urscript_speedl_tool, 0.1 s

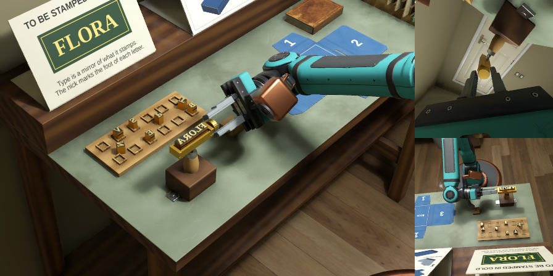R 44 933 1008, -69 0 -72, 51 70 -50, 29. Base. Camera 1059, 2 69 72, 100 -3 0

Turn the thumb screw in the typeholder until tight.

speedl(in_tool([0.000, 0.000, 0.000, 0.00, 0.00, 0.00]), a=5)
rq_move(187)
set_base([0.000, 0.000, 0.00])
